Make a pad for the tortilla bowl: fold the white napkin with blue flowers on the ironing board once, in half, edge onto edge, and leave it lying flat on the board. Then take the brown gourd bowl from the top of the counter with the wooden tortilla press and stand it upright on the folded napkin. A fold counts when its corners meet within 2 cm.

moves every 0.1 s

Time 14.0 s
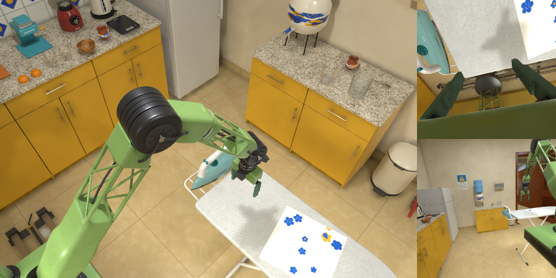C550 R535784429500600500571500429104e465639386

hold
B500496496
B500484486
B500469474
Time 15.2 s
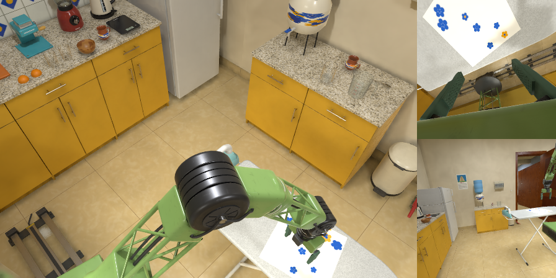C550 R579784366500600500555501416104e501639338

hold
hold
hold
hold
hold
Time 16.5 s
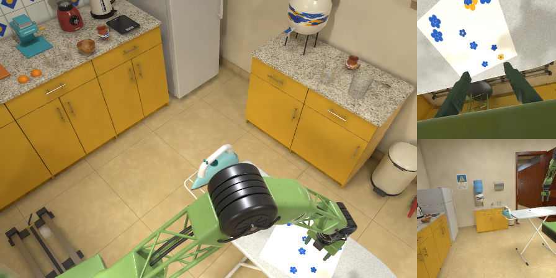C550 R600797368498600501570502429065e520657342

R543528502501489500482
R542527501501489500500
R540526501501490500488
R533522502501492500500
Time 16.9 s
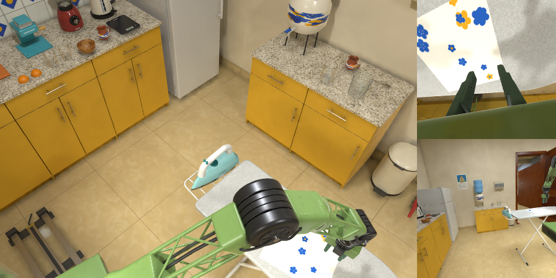C550 R619809369497600502581504441040e534673343

R525516501501494500500
R513507500500497499500
R504502500500499499500
hold
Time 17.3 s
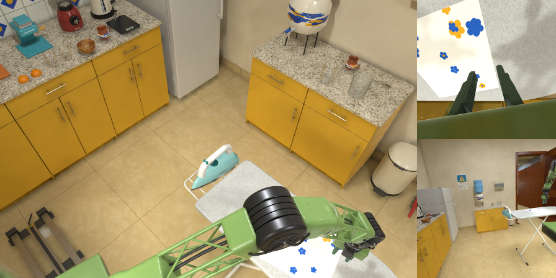C550 R625814369497600502584504446040e539680343

hold
R500511500
R500523499
R501535499
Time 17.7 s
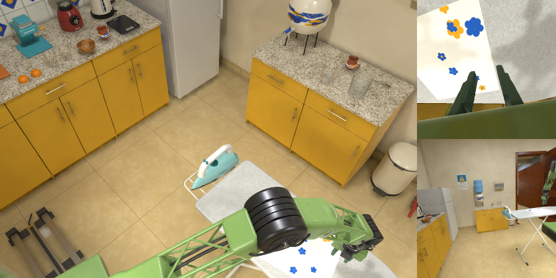C550 R625818369497600502584504446040e541683343

R501540500
R500536500
R500530500
R500520500
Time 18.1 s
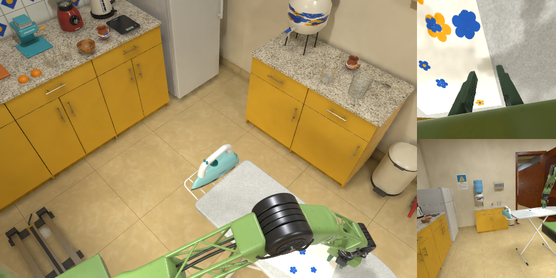C550 R626834369497600502584504446040e546692345

R500515500
R500507500
hold
R500500500
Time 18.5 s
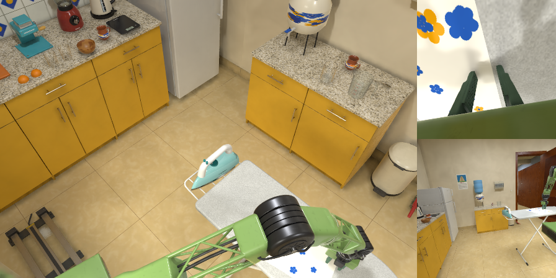C550 R626838369497600502584504446040e547694345

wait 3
R500501500
R500503500
hold
hold
R498503501
R497503502
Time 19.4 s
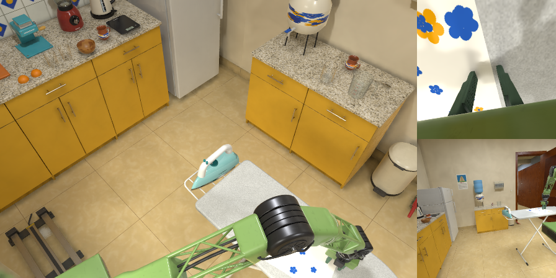C550 R626838369498600502584503446041e547694345

R496503502
R495503503
R495503503
R495502503
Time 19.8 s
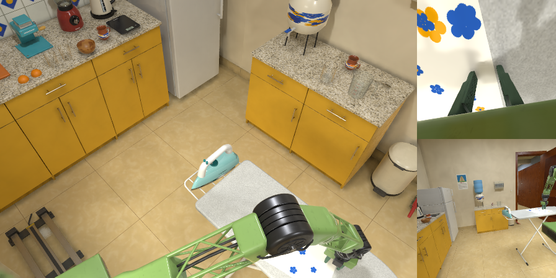C550 R625838370498600501584502446041e547694346

R496501503
R497499503
R498497502
R498495502
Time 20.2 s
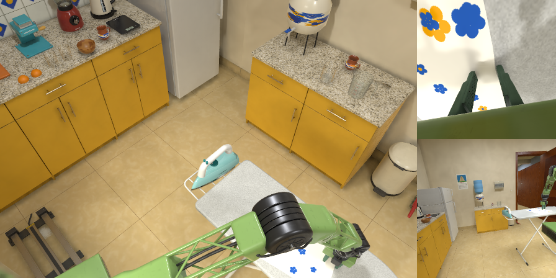C550 R623838371497600502584503446040e546693346

R498495502
R497495502
R497496501
R498498501
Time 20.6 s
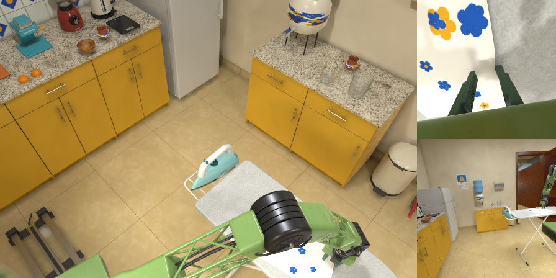C550 R622836371497600502584503446040e545691347

R499502501499500499500
R499505501499500498497
R500506501499500498500
R500506500
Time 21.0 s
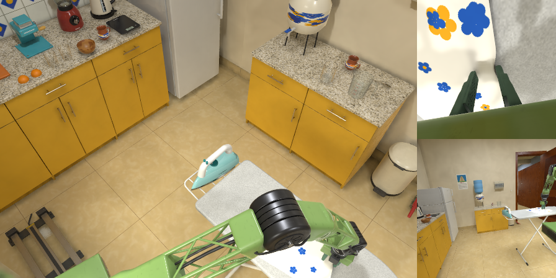C550 R622837372499600501584501446037e545691348

R500504500499500499500
hold
hold
hold
hold
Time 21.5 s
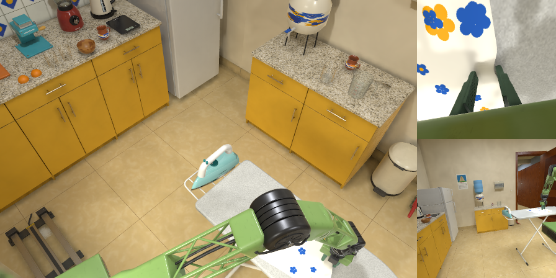C550 R622838372500600500584500446037e545692348

hold
R500501500500500500493
R500501500500500500483
R500502500
R500502500500500500482
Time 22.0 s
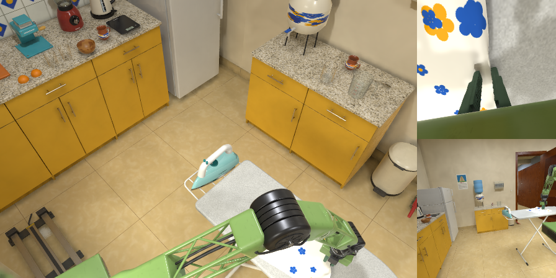C550 R622839372500600500584500446018e545692348

R500502500
R500502500500500500487
R500502499
R500502499
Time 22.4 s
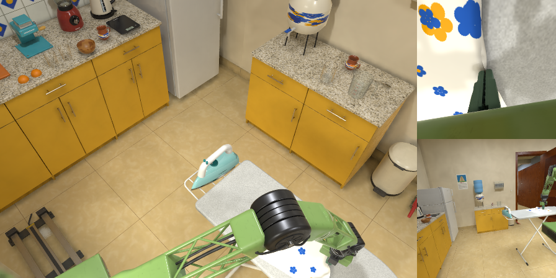C550 R622839372500600500584500446001e545692348

R500500500
R500499500
R499495500
R498491501
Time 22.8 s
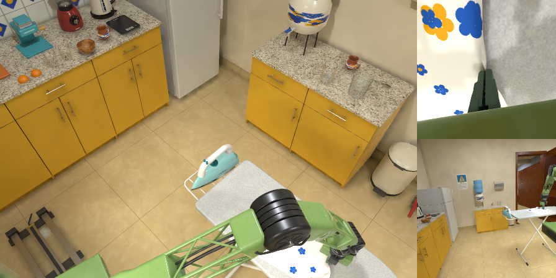C550 R622839372500600500584500446001e545692348

R497486503
R497485503
R498490501
hold
